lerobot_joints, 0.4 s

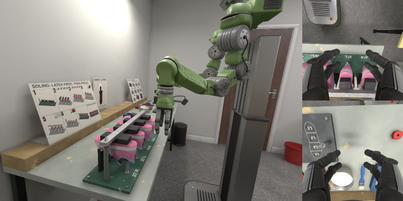R joints 20 9 44 46 43 -123 -67, 541 -364 933, 0 0 -100, 0 100 0, 59, tips 19 -37 147, 18 37 146, -18 37 147, -18 -37 147. L joints 42 -26 75 62 56 -143 -75, 362 447 996, 0 0 -100, -1 100 0, 64, tips 18 40 146, 18 -40 147, -18 -40 146, -18 40 146. Torso joints 824. Base. Camera 283 1012 1219, 24 -95 -18, -97 -25 5
{"right_j1.pos": 20.1, "right_j2.pos": 9.0, "right_j3.pos": 44.0, "right_j4.pos": 46.2, "right_j5.pos": 43.0, "right_j6.pos": -123.2, "right_j7.pos": -67.5, "right_grip.pos": 47, "right_thumb_x.pos": 18.8, "right_thumb_y.pos": -37.5, "right_thumb_z.pos": 146.9, "right_index_x.pos": 18.4, "right_index_y.pos": 37.5, "right_index_z.pos": 146.3, "right_middle_x.pos": -18.4, "right_middle_y.pos": 37.1, "right_middle_z.pos": 146.5, "right_ring_x.pos": -18.4, "right_ring_y.pos": -37.5, "right_ring_z.pos": 146.7, "left_j1.pos": 41.7, "left_j2.pos": -26.4, "left_j3.pos": 74.8, "left_j4.pos": 62.0, "left_j5.pos": 56.2, "left_j6.pos": -142.7, "left_j7.pos": -75.2, "left_grip.pos": 51, "left_thumb_x.pos": 18.3, "left_thumb_y.pos": 39.9, "left_thumb_z.pos": 146.3, "left_index_x.pos": 18.4, "left_index_y.pos": -40.0, "left_index_z.pos": 146.6, "left_middle_x.pos": -18.4, "left_middle_y.pos": -39.8, "left_middle_z.pos": 146.0, "left_ring_x.pos": -18.4, "left_ring_y.pos": 40.0, "left_ring_z.pos": 146.3, "t1.pos": 824.4, "forward.pos": 0.0, "left.pos": 0.0, "turn_left.pos": 0.0}

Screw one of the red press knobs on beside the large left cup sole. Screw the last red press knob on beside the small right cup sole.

{"right_j1.pos": 20.1, "right_j2.pos": 8.9, "right_j3.pos": 44.1, "right_j4.pos": 46.2, "right_j5.pos": 43.0, "right_j6.pos": -123.3, "right_j7.pos": -67.4, "right_grip.pos": 47, "right_thumb_x.pos": 18.8, "right_thumb_y.pos": -37.7, "right_thumb_z.pos": 146.9, "right_index_x.pos": 18.4, "right_index_y.pos": 37.2, "right_index_z.pos": 146.1, "right_middle_x.pos": -18.4, "right_middle_y.pos": 37.1, "right_middle_z.pos": 146.3, "right_ring_x.pos": -18.4, "right_ring_y.pos": -37.1, "right_ring_z.pos": 146.8, "left_j1.pos": 41.7, "left_j2.pos": -26.3, "left_j3.pos": 74.8, "left_j4.pos": 62.0, "left_j5.pos": 56.2, "left_j6.pos": -142.7, "left_j7.pos": -75.2, "left_grip.pos": 51, "left_thumb_x.pos": 18.3, "left_thumb_y.pos": 40.1, "left_thumb_z.pos": 146.3, "left_index_x.pos": 18.4, "left_index_y.pos": -40.3, "left_index_z.pos": 146.6, "left_middle_x.pos": -18.4, "left_middle_y.pos": -40.1, "left_middle_z.pos": 146.0, "left_ring_x.pos": -18.4, "left_ring_y.pos": 40.4, "left_ring_z.pos": 146.3, "t1.pos": 824.4, "forward.pos": 23.2, "left.pos": -111.4, "turn_left.pos": -0.1}
